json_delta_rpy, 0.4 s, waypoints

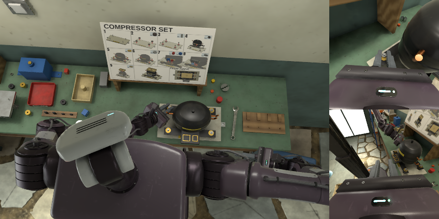R 175 -368 250, 19 90 -40, 98 -21 0, 24. L 436 -102 57, 62 -58 -53, -68 -73 0, 13. Base. Camera -10 -103 1339, 32 2 -95, 5 -100 0

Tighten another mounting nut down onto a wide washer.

{"right": {"position": {"x": -0.1, "y": -0.2, "z": -0.1}}, "left": {"position": {"x": -0.3, "y": -0.3, "z": -0.8}, "rotation": {"roll": 0.0, "pitch": 0.1, "yaw": -6.6}, "grip": 0.00}, "base": {"forward": 0.0, "left": -0.2, "turn_left": 0.0}}
